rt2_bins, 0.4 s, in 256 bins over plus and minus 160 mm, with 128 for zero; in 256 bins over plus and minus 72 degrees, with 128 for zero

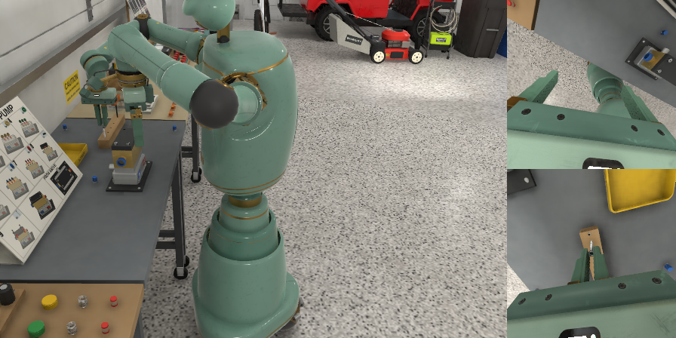R 475 -228 945, 0 2 -100, 98 -22 0, 9. L 350 271 1122, 0 0 -100, 5 -100 0, 110. Base. Camera 331 1276 1567, -24 -84 -49, -97 25 4

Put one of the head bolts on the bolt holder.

0 128 128 125 128 128 128 255 128 128 128 128 128 128 0 128 128 128
